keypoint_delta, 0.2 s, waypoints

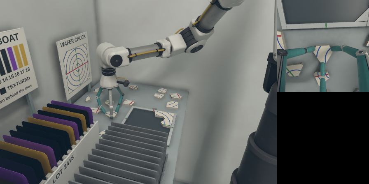R -123 523 774, 0 100 0, -76 0 -65, 50, tips 0 -31 199, 27 16 199, -27 15 199. Base. Camera 1337, 1 47 88, 100 -1 0

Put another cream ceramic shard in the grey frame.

R509481498491499489511499511t500512497i483490495m517491495 B500500500
